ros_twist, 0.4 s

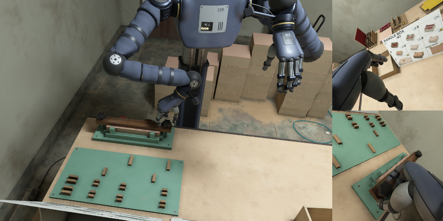R 356 -220 103, 0 0 -100, 14 -99 0, 33, tips 15 14 124, 14 79 125, 7 44 69, -10 41 61, -22 40 56. L 576 61 463, 0 0 -100, -100 0 0, 96, tips 15 12 123, 21 -106 124, 4 -106 125, -13 -107 122, -28 -104 102. Base. Camera 1207 -367 902, -75 13 -65, 14 99 3

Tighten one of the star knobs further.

right_twist: {linear: {x: 0.004, y: -0.003, z: 0.001}, angular: {x: 0.00, y: 0.00, z: 0.50}}
right_gripper: {position: 0.033}
right_thumb: {thumb_x: 0.000, thumb_y: 0.000, thumb_z: 0.000}
right_index: {index_x: 0.000, index_y: 0.000, index_z: 0.000}
right_middle: {middle_x: 0.000, middle_y: -0.001, middle_z: 0.004}
right_ring: {ring_x: 0.000, ring_y: -0.001, ring_z: 0.006}
right_little: {little_x: -0.001, little_y: 0.000, little_z: 0.005}
left_twist: {linear: {x: 0.000, y: 0.000, z: 0.000}, angular: {x: 0.00, y: 0.00, z: 0.00}}
left_gripper: {position: 0.096}
left_thumb: {thumb_x: 0.000, thumb_y: 0.000, thumb_z: 0.000}
left_index: {index_x: 0.000, index_y: 0.000, index_z: 0.000}
left_middle: {middle_x: 0.000, middle_y: 0.000, middle_z: 0.000}
left_ring: {ring_x: 0.000, ring_y: 0.000, ring_z: 0.000}
left_little: {little_x: 0.000, little_y: 0.000, little_z: 0.000}
cmd_vel: {linear: {x: 0.000, y: 0.000}, angular: {z: 0.000}}
